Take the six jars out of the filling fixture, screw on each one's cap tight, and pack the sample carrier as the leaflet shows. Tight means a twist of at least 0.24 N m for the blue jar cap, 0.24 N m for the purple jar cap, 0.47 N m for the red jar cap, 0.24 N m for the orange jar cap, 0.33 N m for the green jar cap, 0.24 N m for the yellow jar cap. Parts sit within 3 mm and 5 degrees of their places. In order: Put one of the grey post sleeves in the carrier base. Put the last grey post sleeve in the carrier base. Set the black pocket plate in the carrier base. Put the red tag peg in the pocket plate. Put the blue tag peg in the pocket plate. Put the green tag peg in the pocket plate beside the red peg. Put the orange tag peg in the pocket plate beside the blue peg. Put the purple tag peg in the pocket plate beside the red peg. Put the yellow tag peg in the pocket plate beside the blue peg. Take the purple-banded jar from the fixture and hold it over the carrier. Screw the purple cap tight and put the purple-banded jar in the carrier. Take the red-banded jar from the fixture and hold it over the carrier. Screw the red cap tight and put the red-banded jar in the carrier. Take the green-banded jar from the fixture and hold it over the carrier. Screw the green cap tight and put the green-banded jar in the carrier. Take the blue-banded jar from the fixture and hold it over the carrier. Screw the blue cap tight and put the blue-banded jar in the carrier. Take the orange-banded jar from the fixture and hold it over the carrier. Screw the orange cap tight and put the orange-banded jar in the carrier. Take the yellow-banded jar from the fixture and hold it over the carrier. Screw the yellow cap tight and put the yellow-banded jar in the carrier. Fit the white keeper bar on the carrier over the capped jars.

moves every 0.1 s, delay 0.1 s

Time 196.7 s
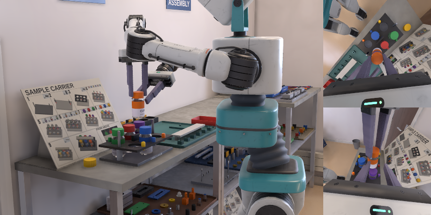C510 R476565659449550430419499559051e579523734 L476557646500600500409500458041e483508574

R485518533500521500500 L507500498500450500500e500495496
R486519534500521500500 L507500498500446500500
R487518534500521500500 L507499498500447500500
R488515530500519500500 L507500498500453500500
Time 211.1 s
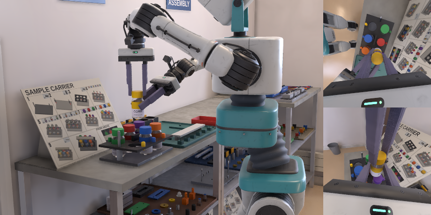C510 R474567645428550452445500583046e572524733 L475557646500600500401500510042e490490572

R500499499500495500500 L500502500500552500500
R500499499500496500500 L501502500499552500500
R500499499500496500500 L501502500499553500500
R500499500500495500500 L501502500500553500500e496507500
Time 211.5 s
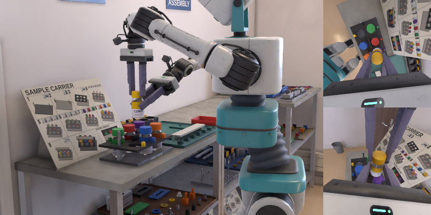C510 R474567645431550447439500580046e573522733 L475557646500600500438500578042e487494572

R500499500501495500500 L501502500500553500500
R500498500500496500500 L501501500499553500500
R500499500500496500500 L501502500499553500500e498507502
R500499500500496500500 L501502500499553500500
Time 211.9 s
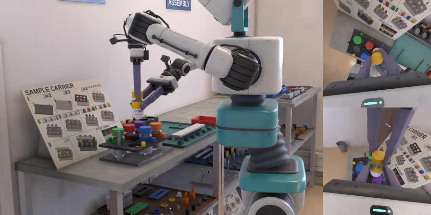C510 R474567645435550443434500576046e573521733 L475557646500600500502500600042e486496572

R500499500500496500500 L501502499499553500500
R500500500501496500500 L500502499499552500500e498507501
R500500500501496500500e499496500 L500502499499552500500
R500499500500496500500 L501501500499553500500
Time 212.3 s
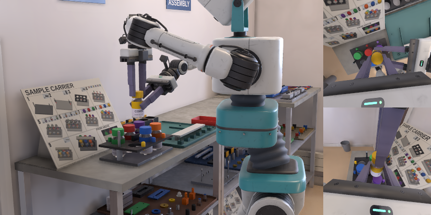C510 R474567645439550439429500571046e572520733 L475557646500600501578500562042e485499572

R500499500500495500500 L501501500499553500500
R500500500500495500500 L501502500499553500500e499504502
R500500501501496500500 L500501500499553500500
R500499500501496500500 L501501499499553500500
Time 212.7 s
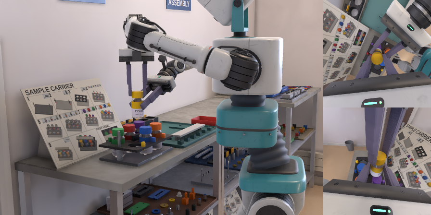C510 R474567645443550434424500566046e572521733 L475557646500600501599500489042e484501572

R500500500501496500500 L501501499499552500500
R500500500500496500500 L500501499499552500500e500503502
R500500501500496500500 L500501500499552500500
R500499501501495500500 L500501500499552500500
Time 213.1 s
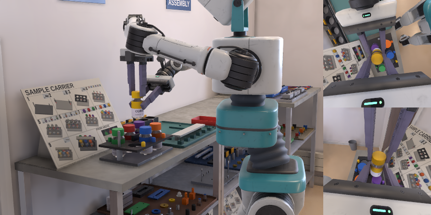C510 R474567645447550431421500561046e571523733 L475557646500600500562500422042e484504573

R500500500501495500500 L501501499500552500500e499503501
R500500500500496500500 L500501499499552500500
R500499500500496500500 L500500500499552500500
R501500501500496500500 L501500500500552500500
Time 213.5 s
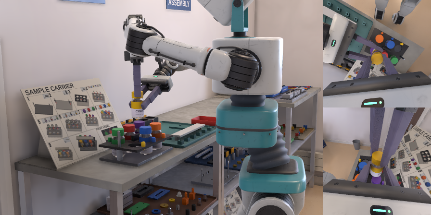C510 R474567645452550428417500556046e570524733 L475557646500600500499500400042e483505573

R500500500501496500500 L501501499500552500500e499502500
R500500500501496500500 L500500499500551500500
L500500500499545500500
R500500500 L500500500499538500500
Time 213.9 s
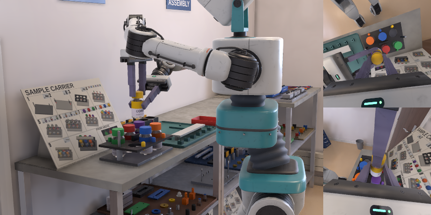C510 R474567645457550425413500550046e568525733 L475557646500600501424500436042e483507573

L501500500499529500500e501498500
L501500499500522500500
L501500500500513500500
hold
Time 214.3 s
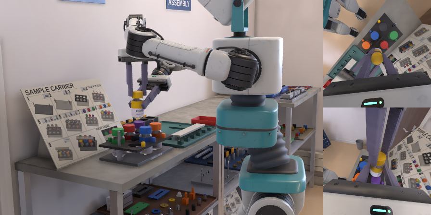C510 R474567645455550426414499551046e569525733 L475557646499600501405499468042e483507573

L501500500
hold
hold
R500500499500497500512
hold
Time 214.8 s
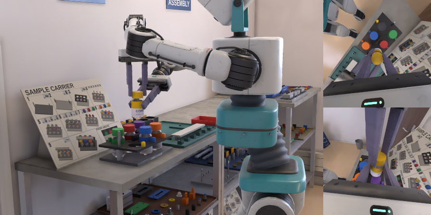C510 R474567645455550426414499552046e569525733 L475557646499600500405499468042e483507573

hold
hold
hold
hold
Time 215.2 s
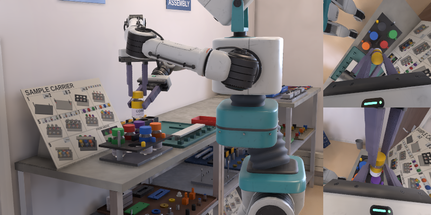C510 R474567645456550426414499551058e568525733 L475557646499600500404500471042e483507573

R503498503
R506494509
R510491515 L499499498500492500500
R514490521500500499500 L499499494500479500500
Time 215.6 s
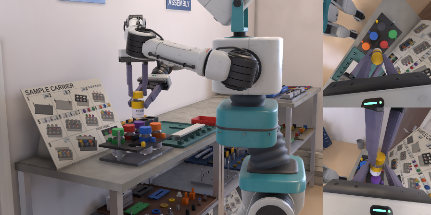C510 R476565647457550425413499550058e572525733 L475557646500600500405500469042e483507573

R516494523503500498500 L500500490500464500500
R517502522507500496500 L500500488500453500500
R518509521509500494500 L499499487500447499500e496494487
R519513521510500494500 L499499487500445499500
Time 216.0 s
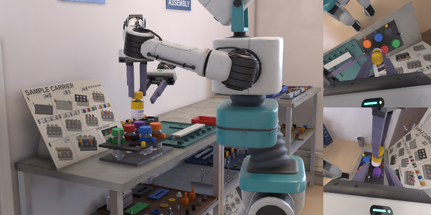C510 R482564656458555428413500550058e579524734 L475557643499600500430500429042e481507569

R519514520511500494500 L499499487500444500500
R519514520511500493500 L500499488499445500500
R519514520511500493500 L500499486499445500500e498493487
R519514521511500494500 L499500484500444500500e497492483
